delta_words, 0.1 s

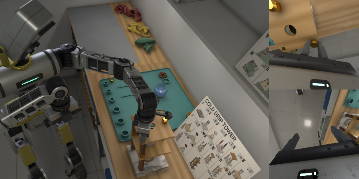R -231 844 658, 0 100 0, 77 0 63, 110. L 72 917 677, 0 100 0, -20 0 -98, 25. Base. Camera 1205, 3 69 72, 100 -4 0

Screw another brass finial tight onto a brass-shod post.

R right 1 L down 5 away 1 cw 20 close 25 B500500500
